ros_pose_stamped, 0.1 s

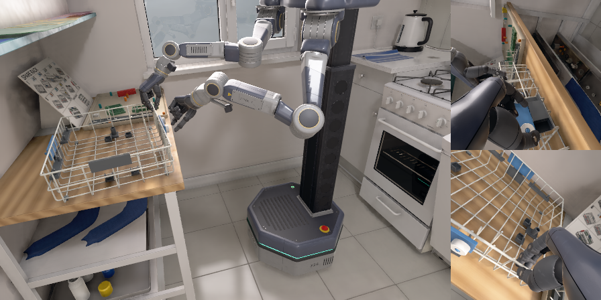R 650 -48 932, 0 0 -100, 99 13 0, 0, tips 16 40 123, 24 52 126, 7 51 125, -10 43 56, -22 42 51. L 578 116 912, 69 9 -72, -13 99 0, 27, tips 15 -18 124, 15 -76 126, 6 -43 74, -10 -41 66, -21 -40 59. Base. Camera 596 1063 1328, -18 -85 -50, -97 24 -6
right_pose: {position: {x: 0.6505, y: -0.0483, z: 0.9321}, orientation: {x: 0.660, y: 0.751, z: -0.001, w: 0.000}}
right_gripper: {position: 0.0000}
right_thumb: {thumb_x: 0.0155, thumb_y: 0.0403, thumb_z: 0.1234}
right_index: {index_x: 0.0242, index_y: 0.0516, index_z: 0.1258}
right_middle: {middle_x: 0.0068, middle_y: 0.0508, middle_z: 0.1254}
right_ring: {ring_x: -0.0104, ring_y: 0.0431, ring_z: 0.0557}
right_little: {little_x: -0.0220, little_y: 0.0421, little_z: 0.0510}
left_pose: {position: {x: 0.5777, y: 0.1156, z: 0.9122}, orientation: {x: -0.059, y: 0.925, z: 0.023, w: 0.376}}
left_gripper: {position: 0.0274}
left_thumb: {thumb_x: 0.0147, thumb_y: -0.0175, thumb_z: 0.1242}
left_index: {index_x: 0.0151, index_y: -0.0763, index_z: 0.1256}
left_middle: {middle_x: 0.0061, middle_y: -0.0434, middle_z: 0.0742}
left_ring: {ring_x: -0.0102, ring_y: -0.0407, ring_z: 0.0660}
left_little: {little_x: -0.0211, little_y: -0.0396, little_z: 0.0593}
base: {forward: 0.0000, left: 0.0000, turn_left: 0.000}

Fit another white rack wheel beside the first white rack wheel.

right_pose: {position: {x: 0.6501, y: -0.0486, z: 0.9341}, orientation: {x: 0.660, y: 0.751, z: 0.000, w: 0.001}}
right_thumb: {thumb_x: 0.0155, thumb_y: 0.0501, thumb_z: 0.1201}
right_index: {index_x: 0.0214, index_y: 0.0421, index_z: 0.1221}
right_middle: {middle_x: 0.0057, middle_y: 0.0451, middle_z: 0.1220}
right_ring: {ring_x: -0.0106, ring_y: 0.0434, ring_z: 0.0554}
right_little: {little_x: -0.0214, little_y: 0.0413, little_z: 0.0507}
left_pose: {position: {x: 0.5855, y: 0.1261, z: 0.9127}, orientation: {x: -0.059, y: 0.925, z: 0.023, w: 0.375}}
left_gripper: {position: 0.0272}
left_thumb: {thumb_x: 0.0150, thumb_y: -0.0170, thumb_z: 0.1238}
left_index: {index_x: 0.0148, index_y: -0.0759, index_z: 0.1248}
left_middle: {middle_x: 0.0060, middle_y: -0.0435, middle_z: 0.0748}
left_ring: {ring_x: -0.0103, ring_y: -0.0408, ring_z: 0.0657}
left_little: {little_x: -0.0210, little_y: -0.0396, little_z: 0.0594}
base: {forward: -0.0002, left: 0.0000, turn_left: 0.000}
